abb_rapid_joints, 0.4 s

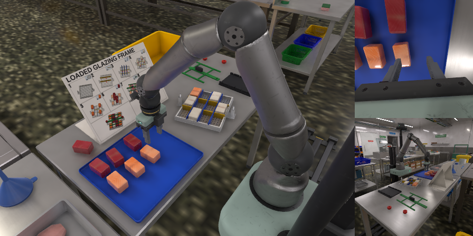R joints -21 24 -11 114 6 43 5, 487 92 93, 0 0 -100, 2 -100 0, 55. Torso joints 521. Base. Camera -8 547 749, 48 -58 -65, -78 -63 -1
MoveAbsJ [-21.4,23.6,-11.5,114.3,6.3,42.6,4.9], vmax, fine, tool0;
g_MoveTo 55.2;
Set_torso [521.2];
Set_base [0.0,0.0,0.0];

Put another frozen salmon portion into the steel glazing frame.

MoveAbsJ [-23.9,27.3,-9.5,114.8,6.9,38.5,6.8], vmax, fine, tool0;
